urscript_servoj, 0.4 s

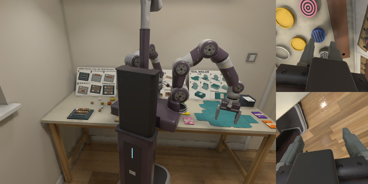R joints 74 -4 41 107 0 36 -75, 142 -478 146, 0 0 -100, 0 -100 0, 94. L joints -21 25 29 99 -2 28 108, 406 59 67, -1 2 -100, 100 -7 -1, 35. Torso joints 680. Base. Camera -788 -321 674, 82 40 -41, 44 -90 1
servoj([1.2995, -0.0765, 0.7216, 1.8622, 0.0059, 0.6358, -1.3053]) # right
rq_move(0) # right
servoj([-0.3663, 0.4324, 0.5021, 1.7260, -0.0305, 0.4919, 1.8918]) # left
rq_move(160) # left
set_torso([0.680])
set_base([0.000, 0.000, 0.0000])

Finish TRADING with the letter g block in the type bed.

servoj([1.2995, -0.0773, 0.7212, 1.8630, 0.0067, 0.6374, -1.3060]) # right
servoj([-0.5369, 0.7039, 0.3690, 1.3811, 0.0006, 0.6893, 1.9660]) # left
set_base([0.000, 0.000, -0.0001])
